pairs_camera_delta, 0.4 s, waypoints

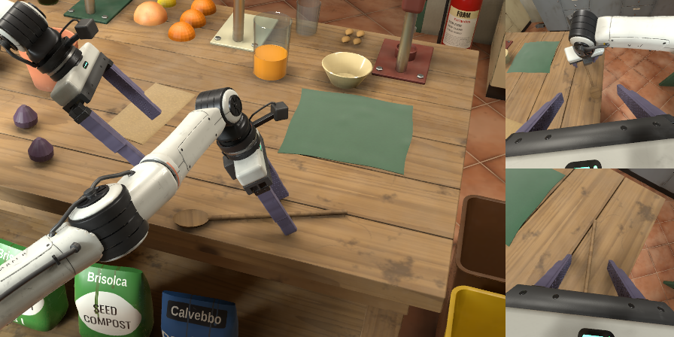R 58 75 1307, 44 67 60, 11 62 -78, 86. L -183 -59 1204, 66 62 42, -7 61 -79, 128. Camera 886, 4 -78 -62

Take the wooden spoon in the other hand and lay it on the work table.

R: position x=-3 y=-16 z=-14 rotation rx=-0.1 ry=-0.1 rz=+0.1 grip=+2 | L: position x=+0 y=+0 z=+0
